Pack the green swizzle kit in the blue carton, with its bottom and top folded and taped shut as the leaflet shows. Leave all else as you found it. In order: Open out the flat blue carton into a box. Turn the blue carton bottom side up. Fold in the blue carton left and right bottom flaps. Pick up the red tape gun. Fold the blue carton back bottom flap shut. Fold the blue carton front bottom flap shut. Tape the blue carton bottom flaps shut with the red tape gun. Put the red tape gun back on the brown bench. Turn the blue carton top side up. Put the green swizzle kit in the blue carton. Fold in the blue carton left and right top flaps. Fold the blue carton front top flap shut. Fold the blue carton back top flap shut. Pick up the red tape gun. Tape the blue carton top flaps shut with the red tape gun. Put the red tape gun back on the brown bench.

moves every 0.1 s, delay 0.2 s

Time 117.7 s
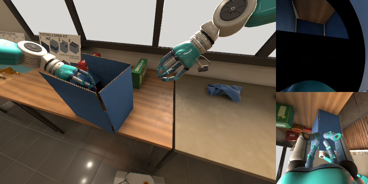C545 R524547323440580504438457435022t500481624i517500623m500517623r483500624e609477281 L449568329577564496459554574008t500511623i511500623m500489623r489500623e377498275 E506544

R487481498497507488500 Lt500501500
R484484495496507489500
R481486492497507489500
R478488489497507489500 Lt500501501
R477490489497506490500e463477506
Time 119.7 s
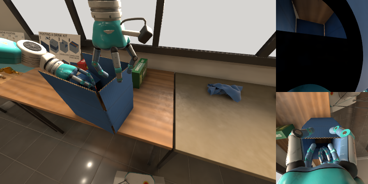C545 R485539311500600500404500471055t500465624i534500623m500534623r466500624e546452287 L449567329577564496459554574008t500511623i511500623m500489623r489500623e377497275 E506544

R499514498
R500502500
hold
Lt500501500
Rt500505500i495500500m500496500r505500500 L500499499
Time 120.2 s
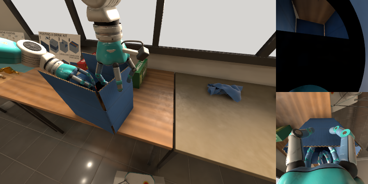C545 R485547311500600500404500470055t500465624i534500623m500534623r466500624e545460288 L449567329577564496459554574008t500511623i511500623m500489623r489500623e377497275 E506544

Rt500506500m500495500r506500500
Rt500506500i495500500m500495500r506500500
Rt500506500i495500500m500495500r506500500
Rt500506500i495500500m500495500r506500500
Rt500506500i495500500m500495500r506500500
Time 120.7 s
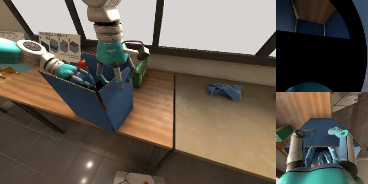C545 R485547311500600500404500470044t500472624i529500623m500530623r471500624e545460288 L449567329577564496459554574008t500511623i511500623m500489623r489500623e377497275 E506544

Rt500506500i494500500m500495500r506500500
Rt500506500i494500500m500495500r506500500
Rt500506500i494500500m500495500r506500500
Rt500506500i494500500m500495500r506500500
Rt500506500i494500500m500495500r506500500
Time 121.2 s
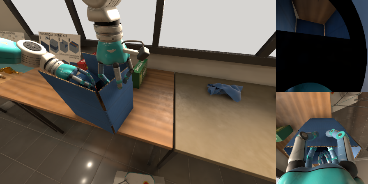C545 R485547311500600500404500470028t500481624i522500623m500523623r480500624e545460288 L449567329577564496459554574008t500511623i511500623m500489623r489500623e377497275 E506544

Rt500506500i494500500m500495500r507500500
Rt500506500i494500500m500494500r507500500
Rt500506499i494500499m500494499r507500499
Rt500506499i494500499m500494499r507500499
Rt500501499i494500500m500495500r502500499
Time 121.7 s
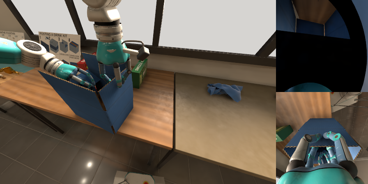C545 R485547311500600500404500470013t500489624i514500624m500516624r488500624e545460288 L449567329577564496459554574008t500511623i511500623m500489623r489500623e377497275 E506544

Ri495500500m500496500
Ri500500499
Rt500510495i489500493m500490494r515500492
Rt500517491i479500486m500481487r525500485
Rt500522486i473500479m500474480r531500477
Ri474500480m500476482r529500478
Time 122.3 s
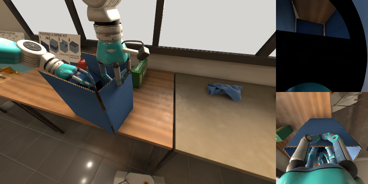C545 R485547311500600500404500470005t500491623i509500623m500510623r490500624e545460288 L449567329577564496459554574008t500511623i511500623m500489623r489500623e377497275 E506544

L501496499
Rt500519487 L501493499
L500490499
L500488500
L500484500
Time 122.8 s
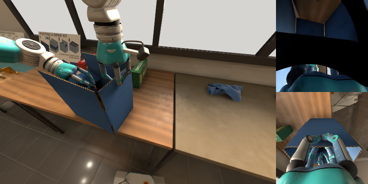C545 R485547311500600500404500470002t500493623i507500622m500509622r492500623e545460288 L449565328577564495459554573008t500511623i511500623m500489623r489500623e377497275 E506544

L500482500
L499480499
L499477498
L500475499t500499500
L500473499
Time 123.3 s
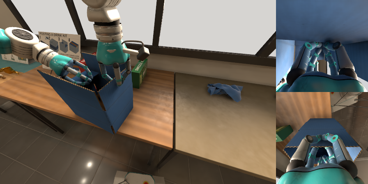C545 R485547311500600500404500470002t500493623i508500622m500509622r492500623e545460288 L449557328577564496459554573009t500511623i511500623m500489623r489500623e374492275 E506544

L500472499
L499471499
L499471499
L500472499e496482499
Ri474499481r528499479 L500475499
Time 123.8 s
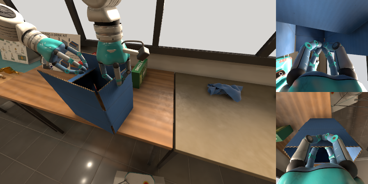C545 R485547311500600500404500470002t500493623i507500622m500509622r492500623e545460288 L449545328577564496459554573008t500510623i511500623m500489623r489500623e371484274 E506544

Ri474499481r528499479 L500479500
Ri474499481r528499479 L500487500
Ri474499481r528499479
Ri474499481r528499479
Ri474499481r528499479 L500498499
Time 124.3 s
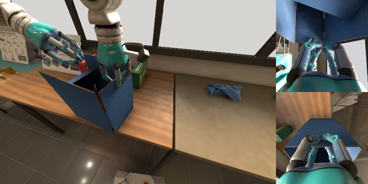C545 R485548311500600500404500470002t500493623i507500622m500509622r492500623e545461288 L448534329577564495459554573008t500510623i511500623m500489623r489500623e369478274 E506544

R501498499i474499481r528499479
R506498498500499500500i474498481r528498479
R512498497500497500500i474498481r528498479
R515498497500495500500t500520486i474498480r528498479
R515498498500495500500i474498480r528498479
R516498499500495500500i474498480r528498479
R516497500500496500500i474498480r528498479
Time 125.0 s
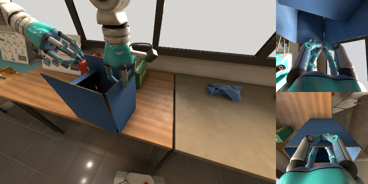C545 R490548310500600500406500466002t500493623i507500622m500509622r492500623e549459289 L448534329577564495459554573008t500510623i511500623m500489623r489500623e369478274 E506544

R516498501500496500500i474498480r528498479
R516498502500496499500i474498480m499476483r528498479
R516498502500496499500i474498480r528498479
R516497501500496500500i474498480m499476483r528498479
R516497502500496500500i474498480r528498479
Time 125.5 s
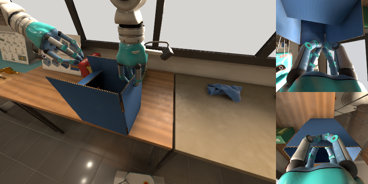C545 R498548311500600500409500459002t500493623i507500622m500509622r492500623e556457291 L448534329577564495459554573008t500510623i511500623m500489623r489500623e369478274 E506544

R515498502500496500500i474498480r528498479
R515498502500496500500i474498480r528498479
R515498502500497500500i474498480r528498479
R515498502500497500500i474498480r528498479
R516499501500497500500i474498480r528498479
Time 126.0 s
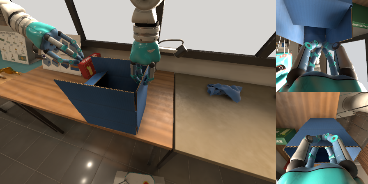C545 R507547313500600500412500452002t500493623i507500622m500509622r492500623e564455291 L448535329577564495459554573008t500510623i511500623m500489623r489500623e369478274 E506544

R516498501500498500500i474498480m499476482r528498479
R516497501500498500500i474498480m499476482r528497479
R515497502500497500500i474497480m499476483r528497479
R515498502500497500500i474497480m499476483r528497479
R515498503500498500500i474497480m499476483r528497479
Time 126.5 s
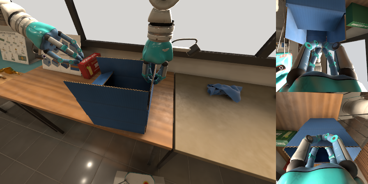C545 R515547314500600500415500448002t500493623i507500622m500509622r492500623e571454291 L448534329577564495459554573008t500510623i511500623m500489623r489500623e369478274 E506544

R514498504500498500500i474497480m499476483r528497479
R514498505500498500500i474497480m499476483r528497480
R515498506500498500500i474497480m499476483r528497480
R515498506500498500500i474497479m499476482r528497479
R515498506i474497480m499477482r528497479
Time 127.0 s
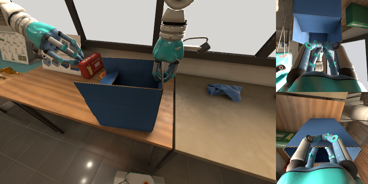C545 R522547316500600500417500444002t500493623i507500622m500509622r492500623e577454291 L448534329577564495459554573008t500510623i511500623m500489623r489500623e369478274 E506544

R515498507500498499500i474497480m499476482r528497479
R513497507i474497480m499477483r528497479
R508497504500499500500i474497480m499477483r528497479
Ri474497480m499477483r528497479
Ri474497480m499477483r528497479
